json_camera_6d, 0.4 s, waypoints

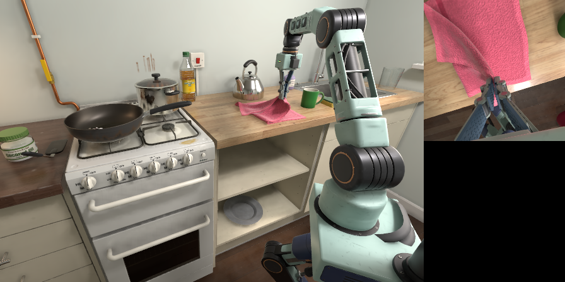R 336 -218 992, 0 89 46, 94 -16 31, 4. Camera 1287, 0 -88 -47
{"arm": {"position": [0.336, -0.218, 0.992], "rotation": [-0.350, -0.436, 0.829, 0.937, -0.159, 0.312], "gripper": 0.004}}

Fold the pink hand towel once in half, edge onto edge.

{"arm": {"position": [0.392, -0.187, 1.035], "rotation": [-0.332, -0.445, 0.832, 0.943, -0.156, 0.293], "gripper": 0.000}}
